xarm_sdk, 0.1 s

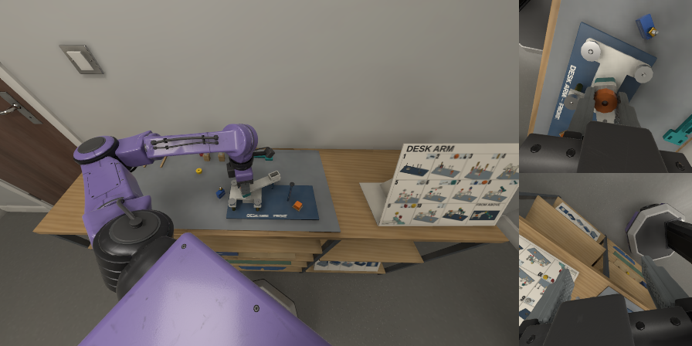R 391 -335 301, 0 0 -100, -99 10 0, 94. L 364 272 114, 0 0 -100, 70 71 0, 30. Base. Head 34 52. Camera 113 42 614, 52 34 -78, 56 -83 0
right.set_servo_cartesian([390.7, -335.1, 301.5, -180.0, -0.1, -96.0])
right.set_gripper_position(850)
left.set_servo_cartesian([364.3, 271.7, 114.4, -179.8, -0.1, 135.6])
left.set_gripper_position(271)
base.move(0.0, 0.0, 0.0)
head.move(33.8, 51.6)

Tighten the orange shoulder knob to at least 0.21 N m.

left.set_servo_cartesian([364.8, 271.9, 115.3, -180.0, -0.2, 105.6])
left.set_gripper_position(8)
